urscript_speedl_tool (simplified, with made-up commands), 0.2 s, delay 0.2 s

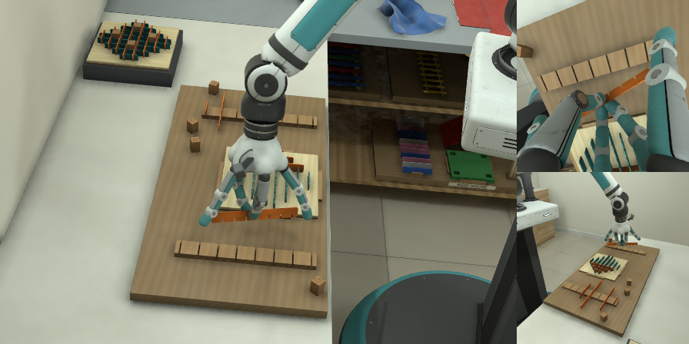R 63 974 1100, -2 97 -24, -27 23 94, 1, tips 0 -7 146, 97 -32 142, 6 7 147, -7 7 147, -94 -30 142. Camera 1068, 5 63 78, 100 -7 0

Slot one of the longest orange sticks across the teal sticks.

speedl(in_tool([-0.066, 0.066, -0.017, -0.28, -0.27, -1.49]), a=5)
rq_move(255)
set_thumb([0.000, -0.007, 0.002])
set_index([0.000, 0.000, 0.000])
set_middle([-0.006, -0.002, -0.005])
set_ring([0.000, 0.000, 0.000])
set_little([0.000, 0.000, 0.000])
